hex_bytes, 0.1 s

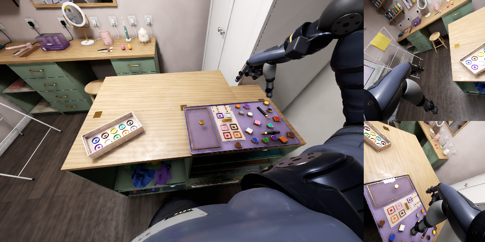R 235 251 350, 13 99 1, -59 7 81, 72, tips 15 -12 123, 15 105 124, 7 44 75, -10 40 67, -22 39 60. L -514 226 73, 0 100 0, 60 0 -80, 96, tips 15 12 123, 21 -106 124, 4 -106 125, -13 -107 122, -28 -104 102. Camera 535, 0 78 62, 100 0 0

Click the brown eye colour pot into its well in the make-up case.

83881B8168357C275341B800800800800800800800800800800800800800800800800800800800800800000800800800800800800800800800800800800800800800
